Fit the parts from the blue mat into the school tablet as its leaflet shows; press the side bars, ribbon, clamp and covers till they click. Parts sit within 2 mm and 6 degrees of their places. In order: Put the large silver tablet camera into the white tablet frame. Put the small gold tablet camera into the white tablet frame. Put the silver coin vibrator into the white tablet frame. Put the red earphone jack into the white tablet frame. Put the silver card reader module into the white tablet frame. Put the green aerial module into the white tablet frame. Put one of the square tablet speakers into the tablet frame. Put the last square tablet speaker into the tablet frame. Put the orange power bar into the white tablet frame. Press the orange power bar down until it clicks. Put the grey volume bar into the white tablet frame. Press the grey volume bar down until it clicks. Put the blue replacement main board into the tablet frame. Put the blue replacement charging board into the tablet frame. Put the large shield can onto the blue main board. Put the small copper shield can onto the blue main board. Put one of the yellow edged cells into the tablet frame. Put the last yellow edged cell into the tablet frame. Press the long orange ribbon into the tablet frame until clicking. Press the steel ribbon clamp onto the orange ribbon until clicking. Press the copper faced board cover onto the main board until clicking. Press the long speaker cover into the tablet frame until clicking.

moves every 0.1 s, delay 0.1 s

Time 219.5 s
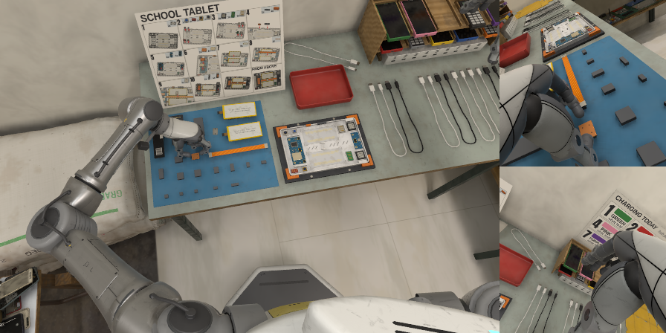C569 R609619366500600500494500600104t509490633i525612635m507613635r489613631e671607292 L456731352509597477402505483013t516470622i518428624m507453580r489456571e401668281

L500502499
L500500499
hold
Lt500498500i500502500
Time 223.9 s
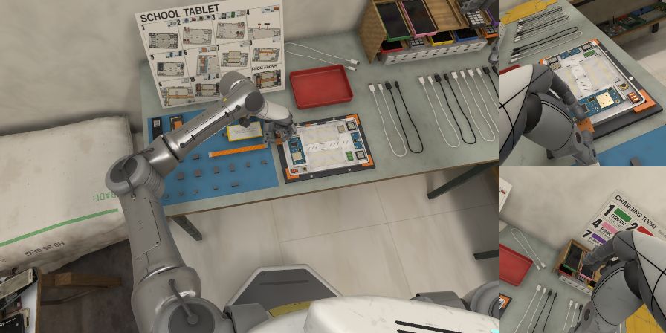C569 R609619366500600500494500600104t509490633i525612635m507613635r489613631e671607292 L523724360505595468401500483007t517465622i518432624m507453573r489455564e436673310

L521507502
L511508501
L504506500t500496499i500504498
L501503499
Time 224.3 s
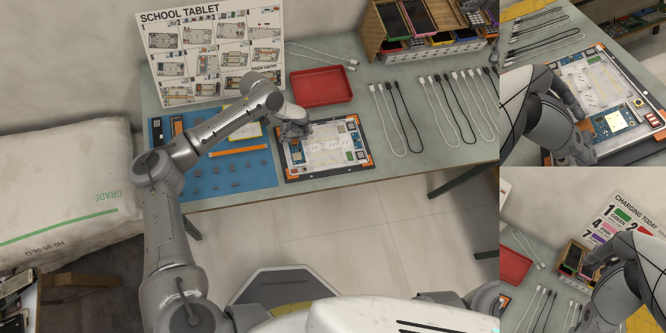C569 R609619366500600500494500600104t509490633i525612635m507613635r489613631e671607292 L534727361505594467401499484007t517465622i518432624m507453572r489455564e446675314

Lm500500501r500500501
hold
hold
hold
hold
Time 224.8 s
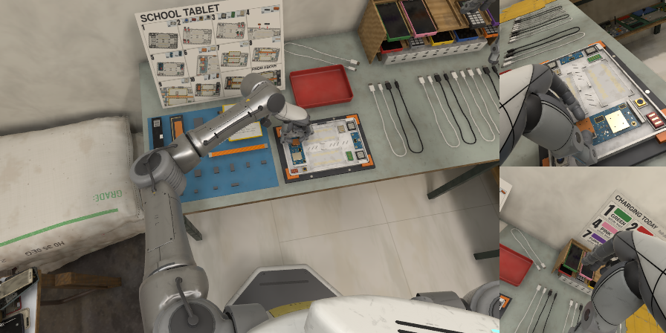C569 R609619366500600500494500600104t509490633i525612635m507613635r489613631e671607291 L534728362505594467401499483007t517465622i518432624m507453573r489455565e446675313

hold
hold
L498499498
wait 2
L499499499
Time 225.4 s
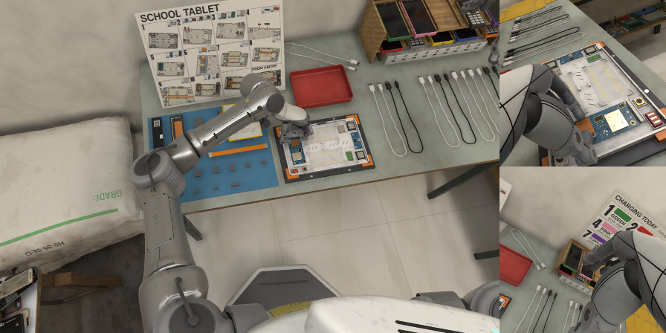C569 R609619366500600500494500600104t509490633i525612635m507613635r489613631e671607292 L534728361505594467401499483007t517465622i518432624m507453573r489455565e446675313

hold
L499499499499500500500
L499501499498500499500
L499502499497500498500
L498503499
L499504499
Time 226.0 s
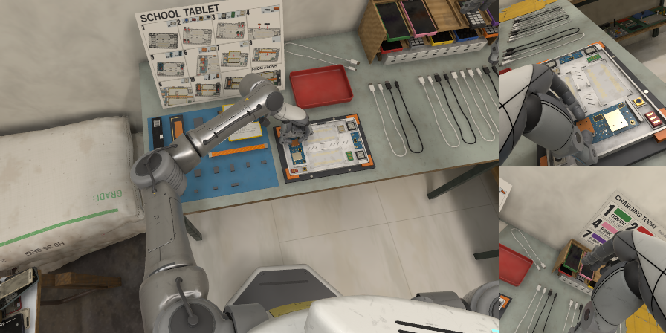C569 R609619366500600500494500600104t509490633i525612635m507613635r489613631e671607292 L534729361506593464401500483007t517465622i518432624m507453573r489455565e446676313

L499503499
L499501498
L498500497
L498500496
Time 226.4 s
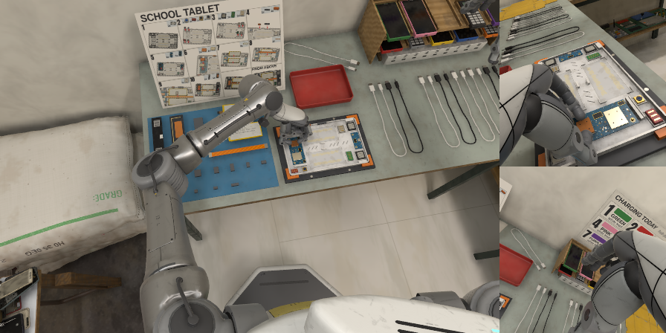C569 R609619366500600500494500600104t509490633i525612635m507613635r489613631e671607292 L534730361506593464401500483007t517465622i518432624m507453573r489455565e447677313

L498499497503500498500
L498499497505500496500
L498500498506500496500
L498500498506500496500
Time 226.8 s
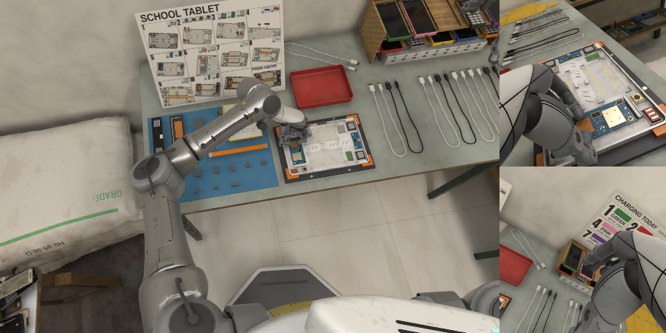C569 R609619366500600500494500600104t509490633i525612635m507613635r489613631e671607291 L533731361509594467401504483006t517465622i518432624m507453573r489455565e444678311

hold
L499500499
hold
hold
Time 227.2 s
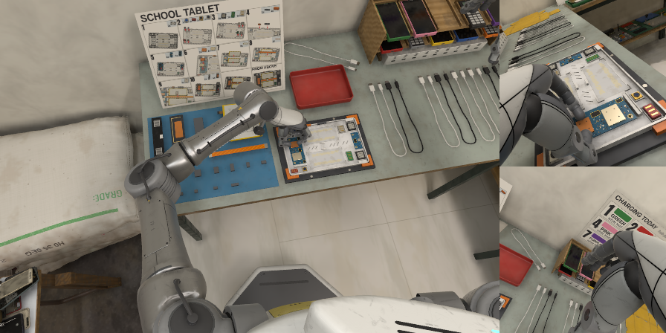C569 R609619366500600500494500600104t509490633i525612635m507613635r489613631e671607291 L533731361512595472402508484006t517465622i518432624m507453573r489455565e442680309

Lt500498500i501504499
Lt500499500i500501500
Lt500501500i500499500
hold
Lt500502500i500499500
Li500498500
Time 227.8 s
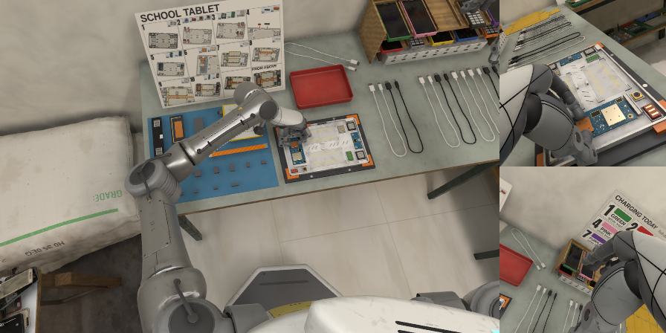C569 R609619366500600500494500600104t509490633i525612635m507613635r489613631e671607292 L533731361512595472402508484007t517465622i518431624m507453573r489455565e442680309

Lt500504500
hold
L499499499t499504500
L499498499
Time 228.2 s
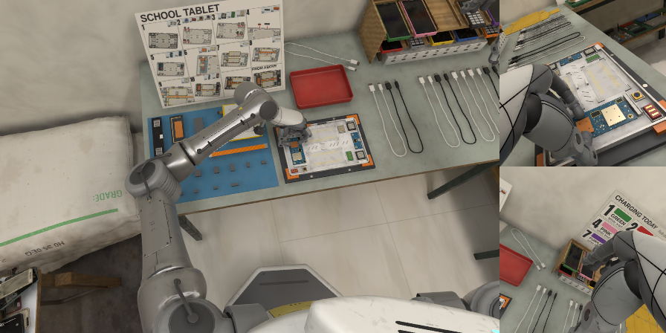C569 R609619366500600500494500600104t509490633i525612635m507613635r489613631e671607292 L533731361512595472402508484010t517467621i518429624m507453573r489455565e442680309

L499496499
L499493500t500502501
L499490501t500500501m500500503r500501502
L498488503m500500505r500501504
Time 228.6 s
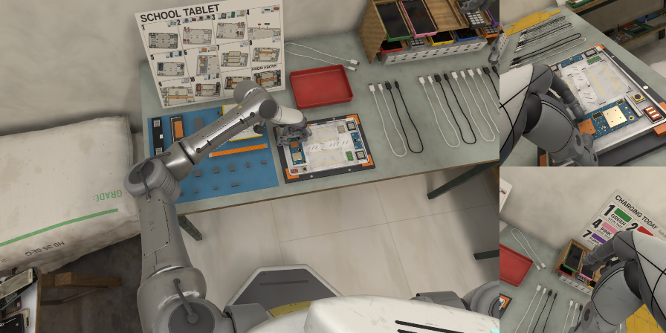C569 R609619366500600500494500600104t509490633i525612635m507613635r489613631e671607292 L533729361512595472402508484013t516470622i518429624m507453573r489455565e442679310

L496488504t500499500m500500505r500501505
L497492502m500500504
L498495500r500500502
Lr500500501
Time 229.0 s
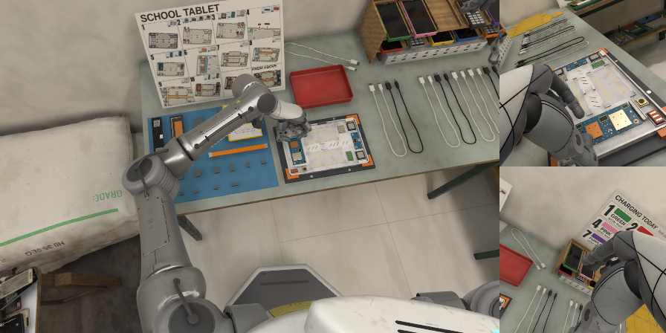C569 R609619366500600500494500600104t509490633i525612635m507613635r489613631e671607292 L532725363512595472402508484012t516469622i518429624m507453579r489457570e442677311

Lr500500501
hold
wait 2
L497497499500496500500t499503500i499497500e495498499
L494496500501491500500t499507500i499494500e489498496
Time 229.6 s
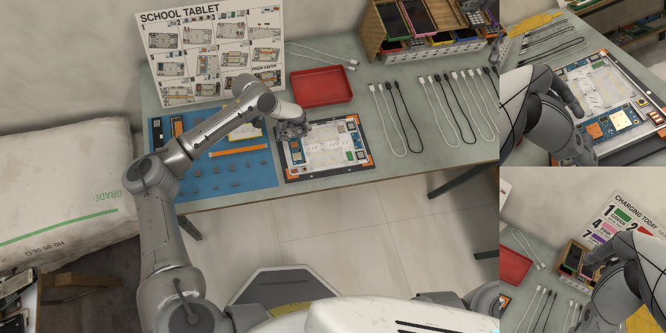C569 R609619366500600500494500600104t509490633i525612635m507613635r489613631e671607291 L532725363513595472402508483012t516469622i518429624m507453580r489457571e442677311

L491496500501486500500t499510500i499491499
L488496500500482500500t498511501i499490501
L485496501500481501500t498509502i499491502
L483496502501481501500
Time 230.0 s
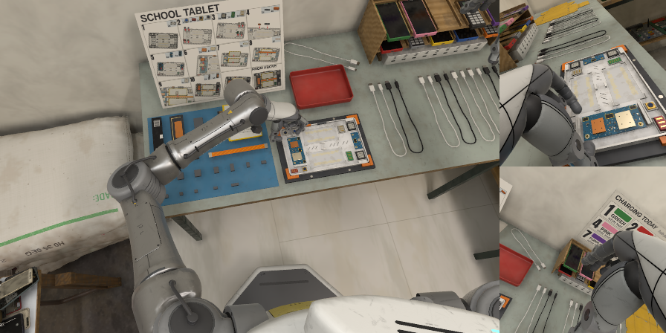C569 R609619366500600500494500600104t509490633i525612635m507613635r489613631e671607292 L528723364518595476408507461028t515480623i517418624m507453580r489457571e434677307

L480497503501481501500
L477497504500481500500t500501501
L476498504500481500500
L476499503500481501500
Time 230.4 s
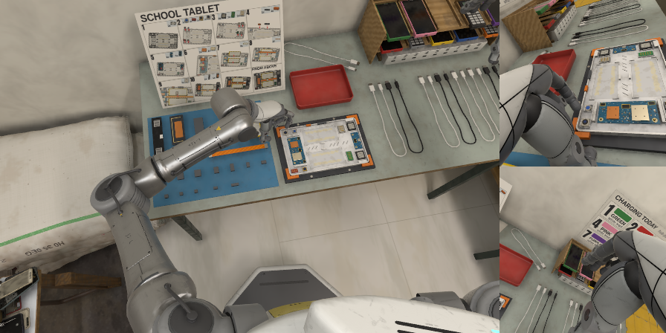C569 R609619366500600500494500600104t509490633i525612635m507613635r489613631e671607291 L519722366523596482423506436034t514484625i516414626m507453580r489457571e425678300

L475499504500481501500
L475499504501481501500
L476500504500482501500
L477500504500482501500
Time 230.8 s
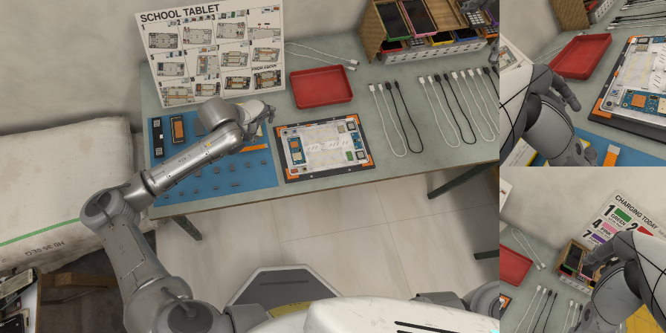C569 R609619366500600500494500600104t509490633i525612635m507613635r489613631e671607292 L509722369525596489445505417034t514484625i516414626m507453580r489457571e419682292

L479500503500481502500
L481501503500481502500
L483502503500481501500
L485503501500481501500
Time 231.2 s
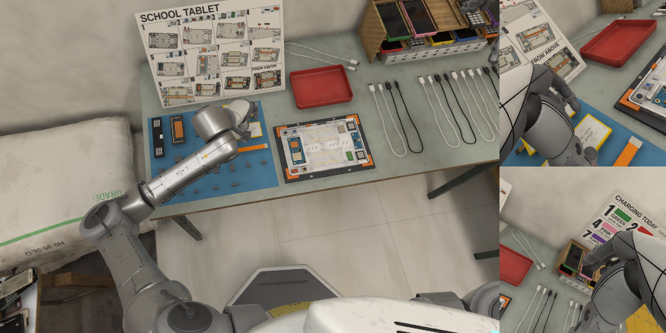C569 R609619366500600500494500600104t509490633i525612635m507613635r489613631e671607292 L500722371526596496471504404034t514484625i516414626m507453580r489457571e417687286

L487502501499481501500
L489503501499481501500
L492504501499481502500
L494504500499482502500
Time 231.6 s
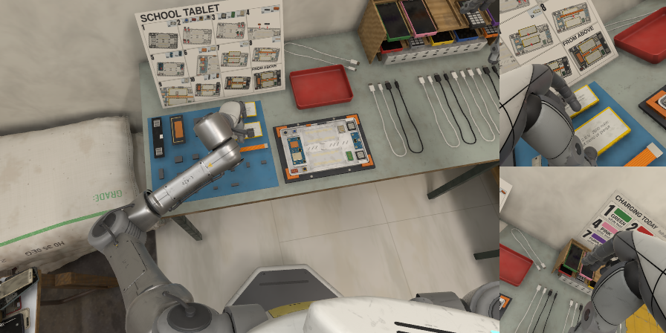C569 R609619366500600500494500600104t509490633i525612635m507613635r489613631e671607292 L494724373526597503500503400034t514484625i516414626m507453580r489457571e420693283

L497503499500487501500
L499503499500493501500
L500502499500497501500
hold
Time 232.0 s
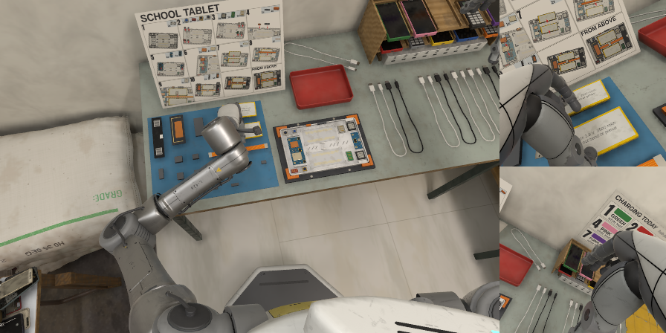C569 R609619366500600500494500600104t509490633i525612635m507613635r489613631e671607292 L493725373524597506517502402034t514484625i516414626m507453580r489457571e424698282

L499500499500500500500
hold
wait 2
L503505499
L505511499
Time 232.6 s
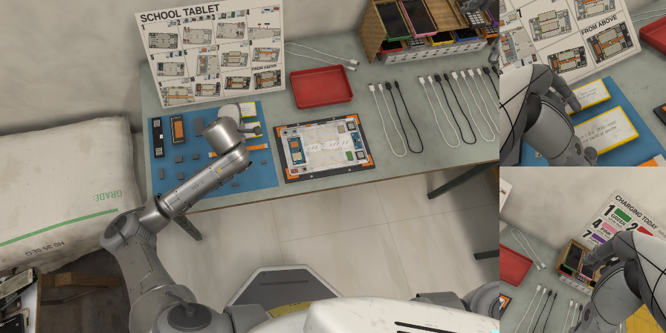C569 R609619366500600500494500600104t509490633i525612635m507613635r489613631e671607292 L493725373524597507517502402034t514484625i516414626m507453580r489457571e425698282

L504513499
L503512499
L501509499e501501501
L500505499e499499501
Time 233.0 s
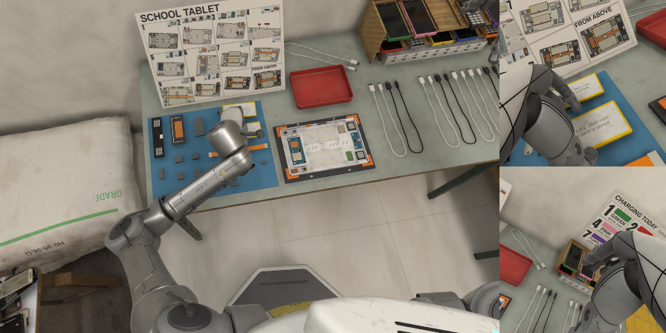C569 R609619366500600500494500600104t509490633i525612635m507613635r489613631e671607292 L495731373523597506517502402034t514484625i516414626m507453580r489457571e427701281

Le501500501
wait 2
Lt500498498i500502498
Lt501495497i500506498
hold
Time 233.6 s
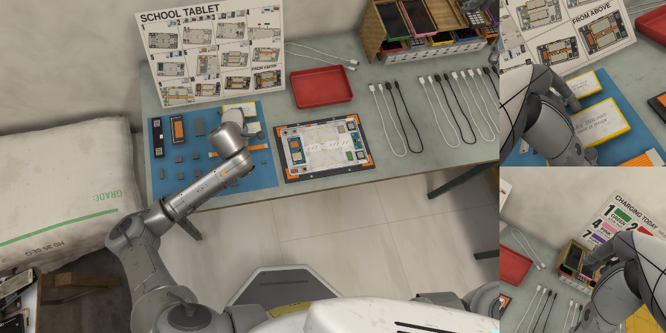C569 R609619366500600500494500600104t509490633i525612635m507613635r489613631e671607292 L495732373523597507517502402034t514484625i516415625m507453580r489457571e427701281

Lt499501501i500501500
Lt499499502i500502500r500500499
Lt500496501i501504499m500500497r500500497
Lt500495500
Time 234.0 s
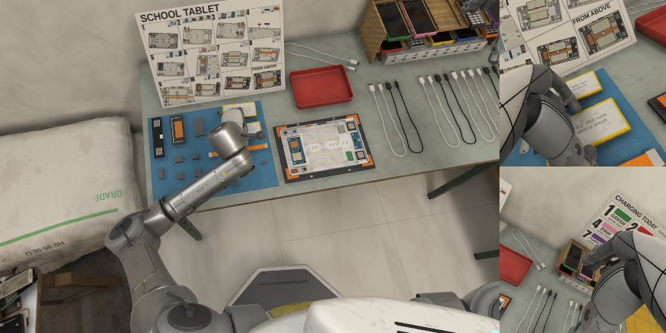C569 R609619366500600500494500600104t509490633i525612635m507613635r489613631e671607292 L495732373523597507517502402031t514483624i516417624m507453580r489457571e427701281

Li501504499m500500496r500500497
Lt500495498i500505498m500500497r500500497
Lt500495498m500500497
Lt500495498m500500497r500499498
Lt500496499
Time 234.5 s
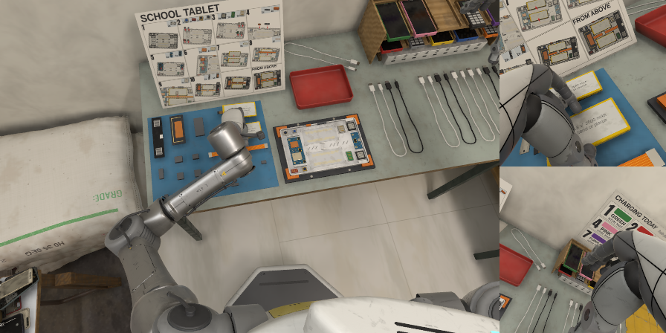C569 R609619366500600500494500600104t509490633i525612635m507613635r489613631e671607292 L495732373523597507517502402029t514481623i517419623m507453574r489457566e427701281

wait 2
L499499499
L499497499
L500496499
L500495499
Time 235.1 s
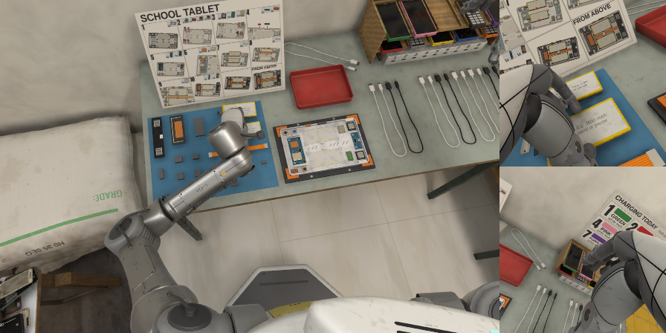C569 R609619366500600500494500600104t509490633i525612635m507613635r489613631e671607292 L495732373523597506517502402028t514481623i517419623m507453573r489456565e427700281

L500492499t500494499i501506499m500499499r500499498
L499490499t500493499i501507499m500499498
L499490499t500493499m500499497r500499497
L499492499t500492498i501508498m500500497
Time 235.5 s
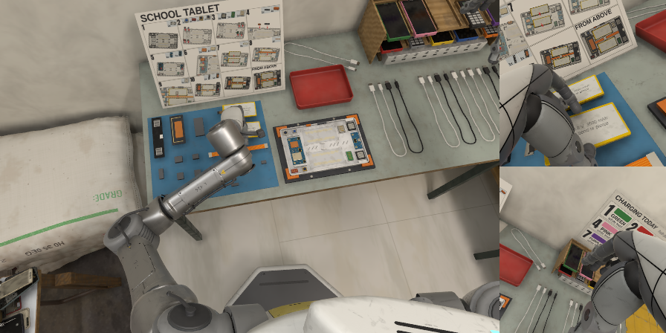C569 R609619366500600500494500600104t509490633i525612635m507613635r489613631e671607292 L495729373524597507517502402029t514481623i517420623m507452571r489455563e426700282

Lt500492498r500499498
Lt500492498m500500498r500499498
L500499499
hold
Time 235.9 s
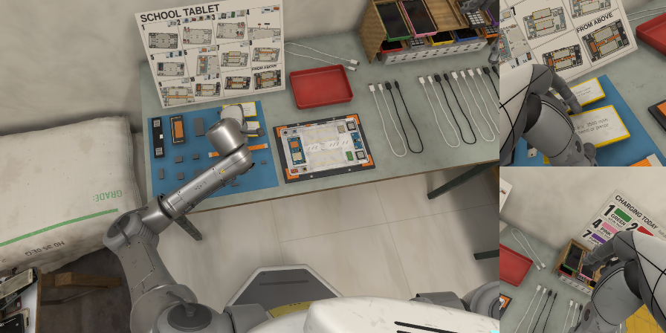C569 R609619366500600500494500600104t509490633i525612635m507613635r489613631e671607292 L495727373523597507517502402028t515480623i517420623m507452568r489454561e426699282

hold
L507496496
L516493493
L527492490501500499500t500492499i501508498
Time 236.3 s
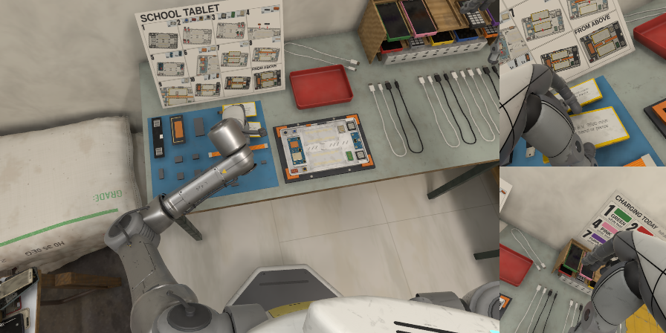C569 R609619366500600500494500600104t509490633i525612635m507613635r489613631e671607292 L497726372524597507517502402028t515480623i517420623m507452568r489453560e427699283

L536492487501499498500t500492499
L544494484t500492499e527509511
L548495483500499499500t500492499e531509512
L548495483t500492499e534510511
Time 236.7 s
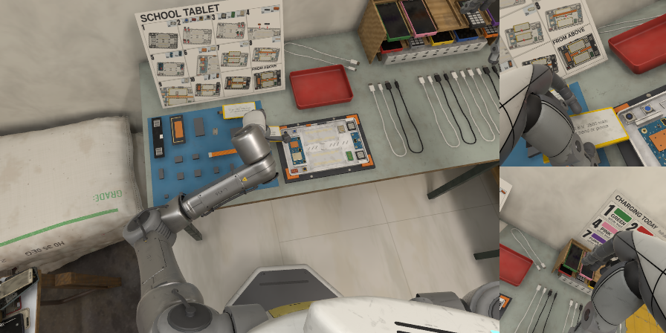C569 R609619366500600500494500600104t509490633i525612635m507613635r489613631e671607292 L514724366525596508519503402023t515477622i517424623m507452568r489453560e436703286

L548496482501500498500t500493498i501506499e536510509
L548498482501500498500t500494499i501506500e537509507
L548499482500499498500t500499500i499499502m500501513r500503511e538508507
L547500483500499498500t500498501i499500502e538506506
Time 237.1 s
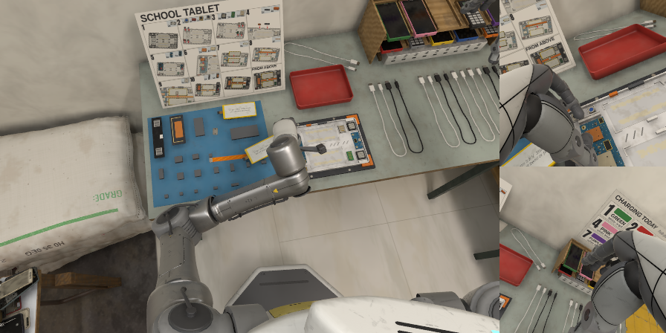C569 R609619366500600500494500600104t509490633i525612635m507613635r489613631e671607292 L536723358528596509520503402010t517468621i519432621m507452568r489454560e452708289

L545502484501499499500t500497501i500502502e537506503
L538504486501499499500e532505500
L531506488501500498500t501496500i501505500e525505498
L521508491t501496500i501505500e516504497
